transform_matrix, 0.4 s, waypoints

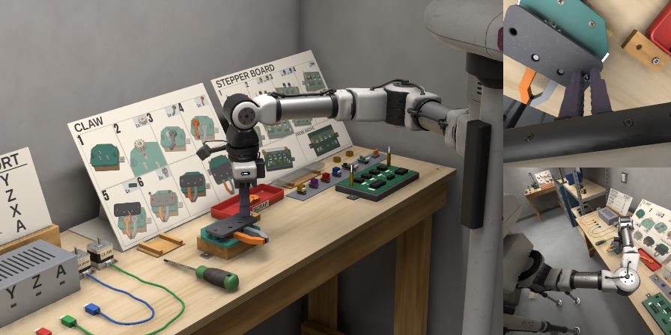R 687 301 74, 0 0 -100, 93 -37 0, 10. Camera -815 1041 796, 84 -42 -35, -46 -89 -3
matrix: 0.372 0.928 0.005 0.687 0.928 -0.372 0.000 0.301 0.002 0.005 -1.000 0.074; gripper: 0.010

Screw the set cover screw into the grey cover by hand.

matrix: 0.954 0.301 0.001 0.687 0.301 -0.954 0.000 0.301 0.001 0.001 -1.000 0.074; gripper: 0.000
